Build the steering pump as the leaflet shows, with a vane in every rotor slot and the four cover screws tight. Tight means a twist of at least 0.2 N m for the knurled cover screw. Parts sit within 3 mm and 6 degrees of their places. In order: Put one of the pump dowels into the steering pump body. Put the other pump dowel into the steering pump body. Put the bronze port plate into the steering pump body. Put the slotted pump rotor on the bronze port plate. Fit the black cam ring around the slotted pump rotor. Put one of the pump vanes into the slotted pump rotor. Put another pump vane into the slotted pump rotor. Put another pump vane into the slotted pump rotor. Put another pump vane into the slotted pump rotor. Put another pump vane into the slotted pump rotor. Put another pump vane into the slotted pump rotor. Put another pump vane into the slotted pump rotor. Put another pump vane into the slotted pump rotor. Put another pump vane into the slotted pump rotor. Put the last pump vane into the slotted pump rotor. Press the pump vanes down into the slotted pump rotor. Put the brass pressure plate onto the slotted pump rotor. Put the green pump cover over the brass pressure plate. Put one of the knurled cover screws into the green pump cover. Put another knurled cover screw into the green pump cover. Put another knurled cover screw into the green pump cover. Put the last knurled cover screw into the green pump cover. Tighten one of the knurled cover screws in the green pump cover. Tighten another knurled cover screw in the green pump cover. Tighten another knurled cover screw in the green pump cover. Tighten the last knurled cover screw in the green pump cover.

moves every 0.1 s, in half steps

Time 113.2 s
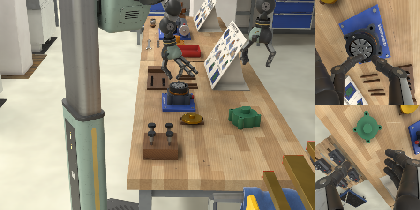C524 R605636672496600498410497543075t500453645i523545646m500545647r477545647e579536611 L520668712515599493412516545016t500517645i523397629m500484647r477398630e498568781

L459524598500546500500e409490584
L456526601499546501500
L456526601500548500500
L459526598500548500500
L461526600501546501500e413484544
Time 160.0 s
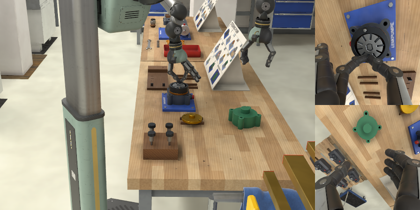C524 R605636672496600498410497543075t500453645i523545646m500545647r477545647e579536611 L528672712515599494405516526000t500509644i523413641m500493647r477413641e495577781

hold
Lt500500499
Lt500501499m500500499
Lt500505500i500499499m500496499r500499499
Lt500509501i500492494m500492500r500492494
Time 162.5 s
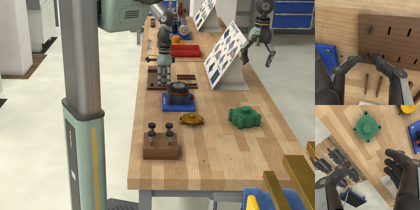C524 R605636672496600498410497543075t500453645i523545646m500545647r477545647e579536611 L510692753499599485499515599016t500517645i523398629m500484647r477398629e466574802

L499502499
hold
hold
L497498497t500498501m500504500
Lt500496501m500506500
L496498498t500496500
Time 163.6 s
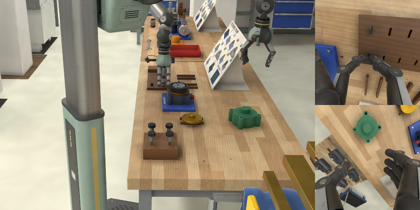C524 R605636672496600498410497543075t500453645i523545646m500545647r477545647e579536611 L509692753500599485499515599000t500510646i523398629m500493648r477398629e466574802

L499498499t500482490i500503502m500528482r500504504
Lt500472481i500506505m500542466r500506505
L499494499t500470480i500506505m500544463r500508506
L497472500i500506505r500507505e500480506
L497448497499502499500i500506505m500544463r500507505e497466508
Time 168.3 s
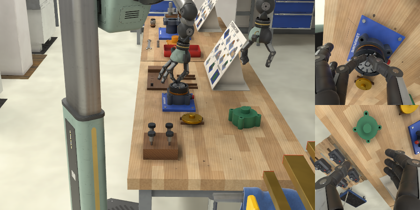C524 R605636672496600498410497543075t500453645i523545646m500545647r477545647e579536611 L524673713486599494593516534000t500510644i523422644m500491647r477423645e506561772

Lm500501499
Lt500505500i500498500m500496499r500498499
Lt500509500i500488494m500491499r500489494
Lt500511501i500486492m500491500r500482490
Lt500511501i500483489m500495500r500483490
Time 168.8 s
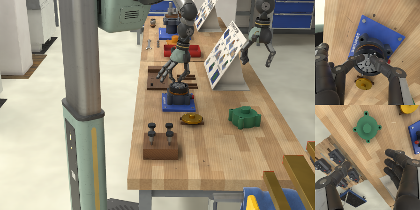C524 R605636672496600498410497543075t500453645i523545646m500545647r477545647e579536611 L524673712486599494593516534013t500516644i523412640m500485646r477413640e506561772

Lt500509501i500488491r500489493
Lt500507501i500491493r500491493
Li500496496
hold
Lt500503502i500496497r500498498
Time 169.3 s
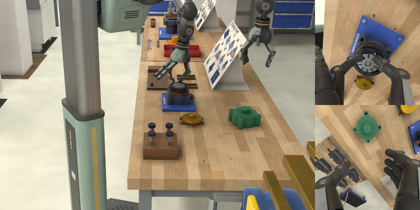C524 R605636672496600498410497543075t500453645i523545646m500545647r477545647e579536611 L524672713486599494593516534021t500522644i523401632m500484646r477399630e506561772

Li500498498
Lt500502502i500496496
Lt500502502i500498498
Lt500501501
Lt500501501
hold
Lt500501501
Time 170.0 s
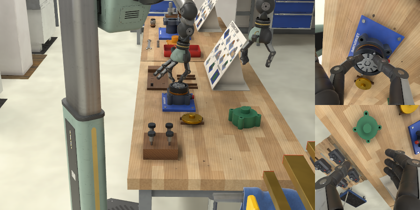C524 R605636672496600498410497543075t500453645i523545646m500545647r477545647e579536611 L524672713486599494593515534019t500520645i523397629m500484646r477398629e506560772

hold
Lt500501501
L494492500
L496472501t500500501
L490468509501490501500t500498500
L476484527501476501500t500497499
L461504546500460500500t500497499e453506558
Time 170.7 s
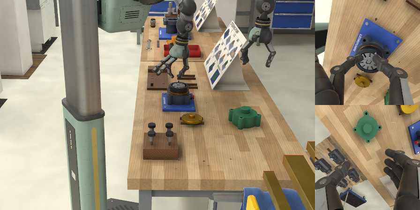C524 R605636672496600498410497543075t500453645i523545646m500545647r477545647e579536611 L522668715486599494589516542019t500520646i523397629m500484646r477398629e504558776

L450520564499446499500e435514572
L442530573500438500500
L439534573500436500500
L439536573500436500500
L441536575500436500500
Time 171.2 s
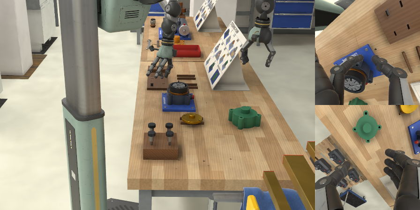C524 R605636672496600498410497543075t500453645i523545646m500545647r477545647e579536611 L508676735492599487552515584017t500518645i523397629m500484646r477398629e481564796

L442536573500436500500
L442538571501438499500e399518540
L452538560501448499500e418510528
L467534544500462500500e441514515
L480532526500478500500e467518505
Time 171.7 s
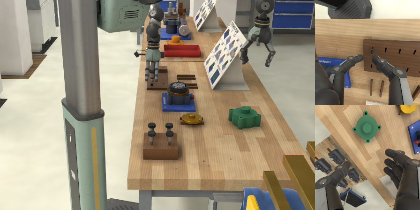C524 R604636673496600498410497543075t500453645i523545646m500545647r477545647e579536611 L495686752499599485503515599017t500518645i523397629m500484646r477398629e456569807

L492536510e489528497
L499530499500498500500e500526494
Le500514497
L499500499
hold
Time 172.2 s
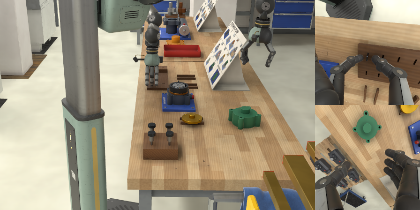C524 R605636672496600498410497543075t500453645i523545646m500545647r477545647e579536611 L494692753500599485499515599017t500518645i523397629m500484646r477398629e454573806

hold
hold
hold
L501500499
hold
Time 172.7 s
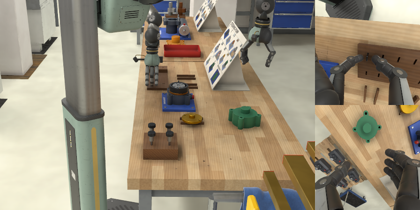C524 R605636672496600498410497543075t500453645i523545646m500545647r477545647e579536611 L495692753500599485499515599017t500518645i523397629m500484646r477398629e454574806

L500498497
hold
hold
L496500498t500497500m500501501
Lt500494500m500504501
hold
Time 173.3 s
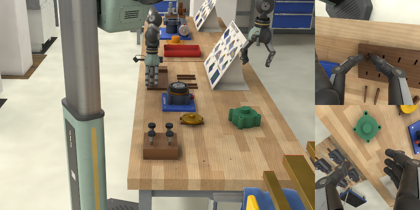C524 R605636672496600498410497543075t500453645i523545646m500545647r477545647e579536611 L494692753500599485499515599012t500515645i523397629m500485647r477398629e454574806

Lt500494500m500506500
Lt500494500m500506500
Lt500494500m500506500
Lt500495500m500506500
Lt500493497i500501501m500511495r500501501
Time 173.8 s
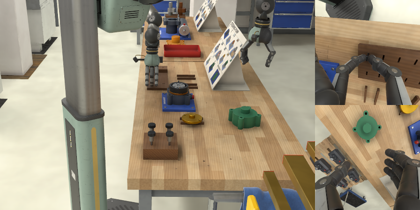C524 R605636672496600498410497543075t500453645i523545646m500545647r477545647e579536611 L494692753500599485499515599000t500509646i523397629m500491648r477398629e454574806

L499500499t500482489i500505505m500529482r500504504
Lt500472481i500506505m500542467r500506505
Lt500470479i500506505m500543464r500506505
Lt500470480i500506505m500544464r500506505
L499488499i500506505r500506505
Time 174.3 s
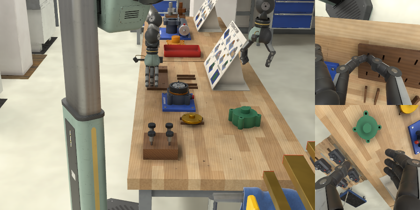C524 R605636672496600498410497543075t500453645i523545646m500545647r477545647e579536611 L494692753500599485499515599000t500506644i523405635m500493646r477404635e454574806

L499472496i500507505r500507505
L508462479501506499500
L525458453500518500500
L540458434500528500500i500503502r500504502e583488476
L547458420501532501500i500504502r500504503e602488464
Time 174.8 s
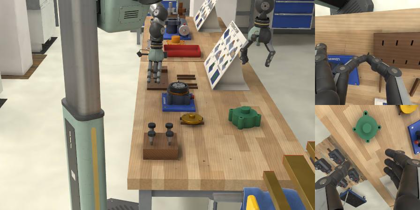C524 R604636673496600498410497543075t500453645i523545646m500545647r477545647e579536611 L501682742498599485514515598000t500506644i523412640m500493646r477413641e463570804

L548456413501532501500r500505503e606486456
L549454411500534500500e605484446
L550454412500534500500t500471481i500504502r500499499e599482440
L551456416500534500500i500504502m500544463r500500499e593478435
L549462423500532500500i500504502r500501500
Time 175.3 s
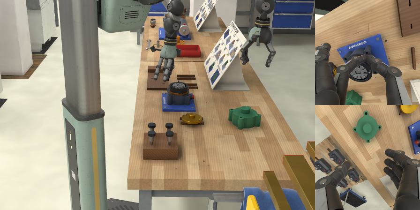C524 R605636672496600498410497543075t500453645i523545646m500545647r477545647e579536611 L515670718493599487545515588000t500506644i523418643m500493646r477416642e491566789

L543470434500526500500i500503501r500503502
L531486453500518500500i500503501r500505502
L515508478500510500500
L503516495i500502501r500502501
Lr500502501
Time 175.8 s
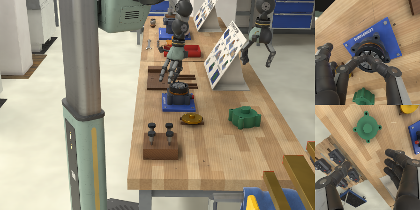C524 R605636672496600498410497543075t500453645i523545646m500545647r477545647e579536611 L521669710491599488555515582000t500506644i523422645m500493646r477421645e501565778

L496502501499500499500
hold
hold
hold
hold
L497498503
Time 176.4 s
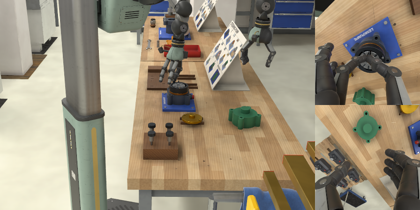C524 R605636672496600498410497543075t500453645i523545646m500545647r477545647e579536611 L521670709492599487555515582000t500506644i523422645m500493646r477422645e501565779

L496498504
hold
hold
hold
L499500501
L500502503498500504500
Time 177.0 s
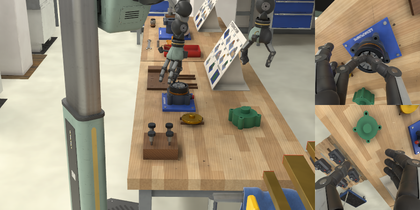C524 R605636672496600498410497543075t500453645i523545646m500545647r477545647e579536611 L521670710491599487555515582000t500506644i523422645m500493646r477422645e500565779

L500506503
L500508503
L499508501
L497508500
L497508500
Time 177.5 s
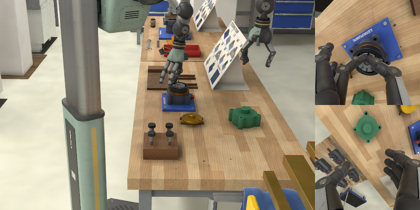C524 R605636672496600498410497543075t500453645i523545646m500545647r477545647e579536611 L521672710490599487554517582000t500506644i523422645m500493646r477422645e500567779

hold
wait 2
Lt500485492m500526485
Lt500499500m500501500
Lt500501500m500499500
hold
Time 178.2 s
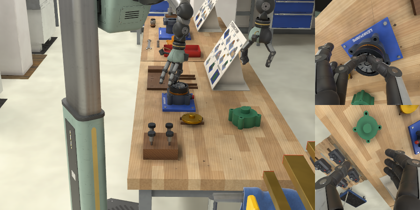C524 R605636672496600498410497543075t500453645i523545646m500545647r477545647e579536611 L521673710490599487554517582000t500508645i523422645m500490647r477422645e500567779

Lt500501499m500501499
Lm500500499
Lt500505499i500498499m500496499r500498499
Lt500509500i500487493m500493499r500487493
Lt500509501i500486492r500481489
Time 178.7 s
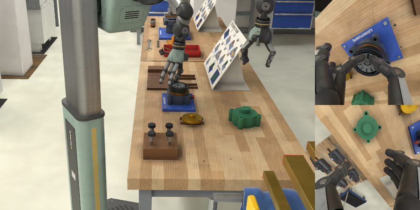C524 R605636672496600498410497543075t500453645i523545646m500545647r477545647e579536611 L521673710490599487554517582010t500514644i523416642m500486646r477415642e500567779

Lt500505501i500486492r500482488
Li500487491m500499501r500488491
Lt500501501i500489492r500493494
L499490501i500493494r500495496
L499476501t500502501
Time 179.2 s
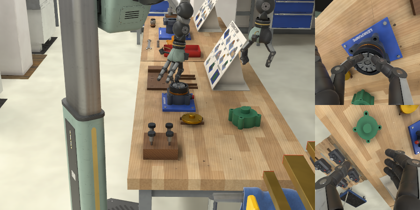C524 R605636672496600498410497543075t500453645i523545646m500545647r477545647e579536611 L522672710490599487554517582016t500517645i523399631m500484647r477399630e500567779

L506466495504500496500t500501500i500498498
L519460483513500491500
L528460475518500487500
L528464475516500488500
L519474480512500492500
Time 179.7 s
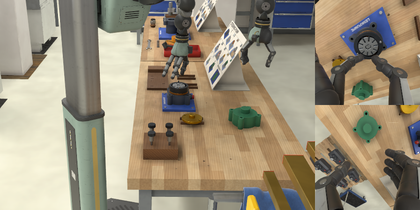C524 R605636672496600498410497543075t500453645i523545646m500545647r477545647e579536611 L528661705499600498555502583017t500518645i523398629m500484647r477397629e507560771

L507488493506500495500
hold
hold
hold
hold
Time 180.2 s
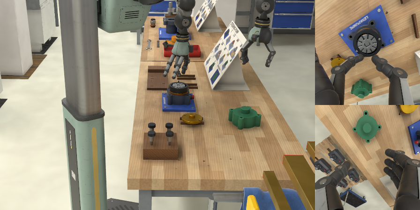C524 R605636673496600498410497543075t500453645i523545646m500545647r477545647e579536611 L529661705500600500555500583017t500518645i523398629m500484647r477398629e509559768

hold
L497500497
hold
hold
hold
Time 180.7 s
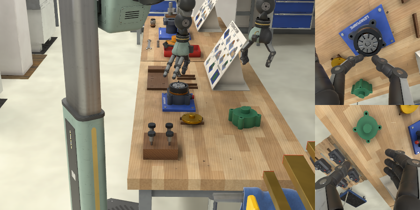C524 R605636672496600498410497543075t500453645i523545646m500545647r477545647e579536611 L529661705500600500555500583017t500518645i523398629m500484647r477398629e509559768

L496508517494500505500t500503500m500497500
L495520534487500509500t500506500m500493500e472508541
L495530548481500512500t500509500m500490500e457518557
L494538559477500513500t500511500m500489500e449524562
L496548558477500513500t500512500m500489500e453532550
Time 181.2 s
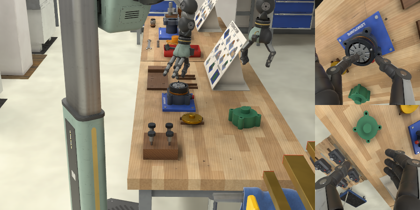C524 R605636672496600498410497543075t500453645i523545646m500545647r477545647e579536611 L528669716490598485554518582037t500528645i523397629m500473647r477398629e500562780

L497550548481500512500t500513500m500488500
L497542530488500508500t500513500m500488500
L498532513494500503500t500513500m500488500
L497518503t500513500m500488500
Lt500513500m500486500
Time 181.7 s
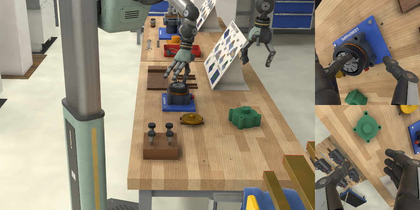C524 R605636672496600498410497543075t500453645i523545646m500545647r477545647e579536611 L528677721484596476553529580072t500545645i523397629m500456646r477398629e495569784

Lt500512500m500484500
Lt500512500m500484500
Lt500512499m500481499
Lt500514500m500476498
Lt500513500m500471496
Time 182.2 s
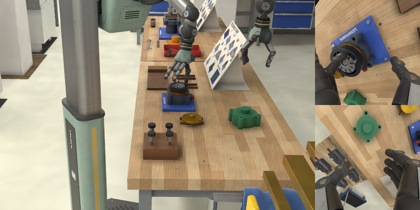C524 R605637673496600498410497543075t500453645i523545646m500545647r477545647e579536611 L529678723485596476553528580100t500564645i523397629m500446648r477398629e495569784

Lt500510501m500466493
Lt500510499m500462489
Lt500506499
Lt500505499m500462485
Lm500461482
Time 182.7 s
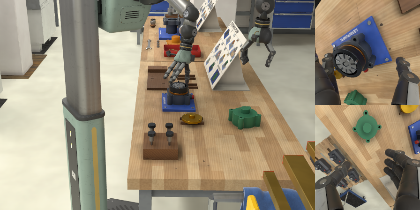C524 R605636673496600498410497543075t500453645i523545646m500545647r477545647e579536611 L528678722484596476553529580126t500575645i523397629m500412641r477398629e495569784

Lm500500499
Lm500515507
L500500503m500516508
L500504503m500510505
L499504501
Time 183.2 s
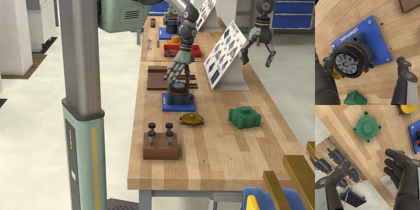C524 R605636672496600498410497543075t500453645i523545646m500545647r477545647e579536611 L528679721485596477553528580126t500576644i523397629m500424646r477398629e495570783

hold
hold
hold
hold
hold
hold
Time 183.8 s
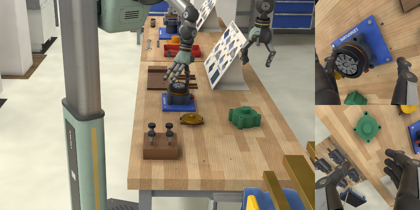C524 R605636672496600498410497543075t500453645i523545646m500545647r477545647e579536611 L528679721485596477553528580126t500576644i523397629m500426647r477398629e496570783

hold
hold
L497498503
L498496504
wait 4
L497500500
hold
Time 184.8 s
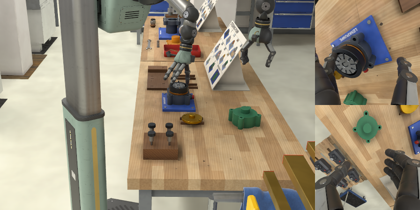C524 R605636672496600498410497543075t500453645i523545646m500545647r477545647e579536611 L528678722485596477553528580126t500576644i523397629m500426647r477398629e495570784

hold
L497500503
L497502500
L497502500
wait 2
Lm500501500
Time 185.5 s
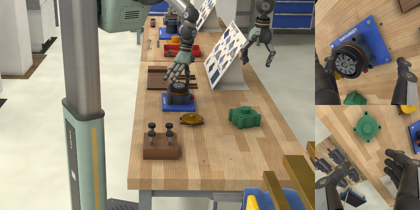C524 R605636672496600498410497543075t500453645i523545646m500545647r477545647e579536611 L528679722485596477553528580126t500576644i523397629m500425647r477398629e495570784

L499500501
L500502500
L500502500
L501500501
L501500501
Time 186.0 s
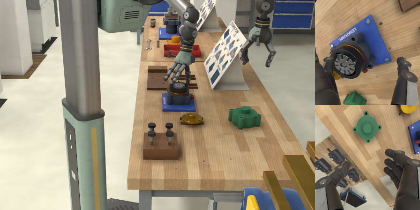C524 R605636672496600498410497543075t500453645i523545646m500545647r477545647e579536611 L529679722485596477553528580126t500576644i523397629m500425646r477398629e496570783

L503500500
Lm500502501
Lm500503501
hold
hold
L497480503m500503501
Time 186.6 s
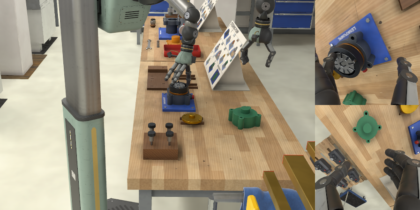C524 R605636672496600498410497543075t500453645i523545646m500545647r477545647e579536611 L530679722485596477553528580126t500576644i523397629m500425646r477398629e496570783

L497460500501500499500m500504501
L498450480509500495500m500501500
L497448457516500491500m500499500
L497452440522500486500
L496456433526500484500
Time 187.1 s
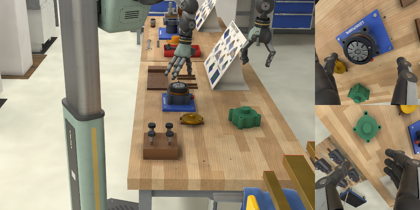C524 R605636672496600498410497543075t500453645i523545646m500545647r477545647e579536611 L530666713493599490555512583126t500576645i523397629m500426647r477398629e501563779

L495464440523500487500
L494474457518500490500
L494484478
L496494496
hold
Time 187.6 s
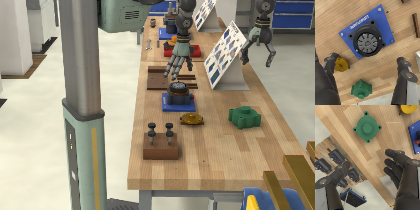C524 R605636672496600498410497543075t500453645i523545646m500545647r477545647e579536611 L529661705499600500555500583126t500576645i523397629m500426647r477398629e509559768

hold
L498510518494500503500
L498520537488500508500
L498532558482500510500e457516557
L498540572478500514500
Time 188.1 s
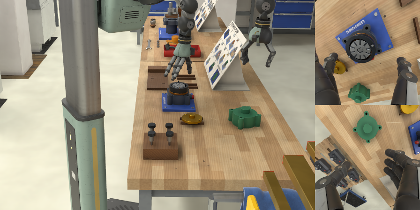C524 R605636672496600498410497543075t500453645i523545646m500545647r477545647e579536611 L529667714493599490555512583126t500576645i523397629m500426647r477398629e503562776

L498544572477500513500
L498544564480500510500
L499538541488500508500
L500528521493500504500
L498516507
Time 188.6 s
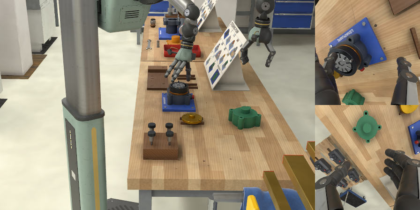C524 R605636672496600498410497543075t500453645i523545646m500545647r477545647e579536611 L530677726484596477553528580126t500576645i523397629m500426647r477398629e494568785

hold
hold
hold
L499502501
L500506500
hold
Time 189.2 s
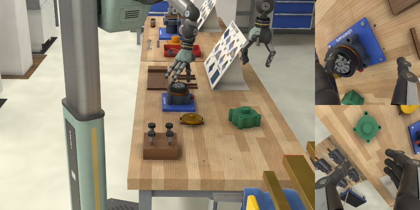C524 R605636672496600498410497543075t500453645i523545646m500545647r477545647e579536611 L530678726485596477553528580126t500576645i523397629m500426647r477398629e494569785

hold
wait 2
L497500500
hold
L497502500
hold
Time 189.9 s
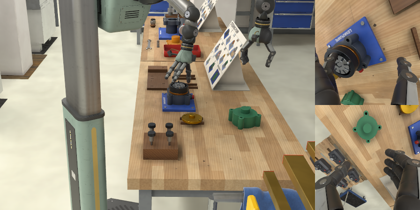C524 R605636672496600498410497543075t500453645i523545646m500545647r477545647e579536611 L530679726485596477553528580126t500576645i523397629m500426647r477398629e494569785

hold
L496500501
hold
L497502500
hold
